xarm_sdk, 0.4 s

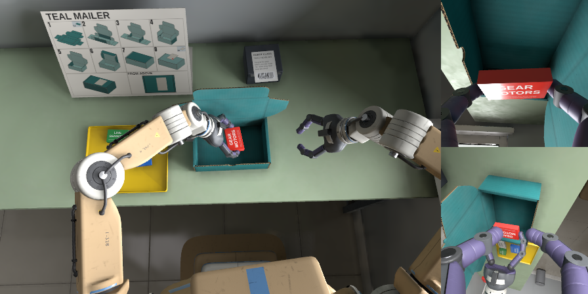R 448 -170 1045, 19 47 -86, -98 -1 -21, 25, tips 0 -21 146, 0 21 147. L 491 8 933, 4 -52 -85, 99 14 -4, 68, tips 0 44 146, 0 -41 147. Base. Camera 158 55 1930, 30 -1 -96, -4 -100 0
right.set_servo_cartesian([447.9, -170.1, 1044.6, -166.1, 27.6, -83.1])
right.set_gripper_position(171)
right.move_thumb(0.0, -21.4, 145.8)
right.move_index(0.0, 20.6, 146.7)
left.set_servo_cartesian([490.6, 7.9, 933.4, -177.1, 31.5, 99.8])
left.set_gripper_position(460)
left.move_thumb(0.0, 43.7, 146.1)
left.move_index(0.0, -41.1, 146.8)
base.move(0.0, 0.0, 0.0)

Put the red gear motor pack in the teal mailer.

right.set_servo_cartesian([447.9, -170.4, 1044.5, -166.1, 27.6, -83.1])
right.set_gripper_position(175)
right.move_thumb(0.0, -21.7, 145.4)
right.move_index(0.0, 20.9, 146.8)
left.set_servo_cartesian([498.6, -25.3, 875.3, -179.6, 35.8, 90.4])
left.set_gripper_position(360)
left.move_thumb(0.0, 29.0, 144.3)
left.move_index(0.0, -20.8, 143.7)
base.move(0.1, 0.0, 0.0)
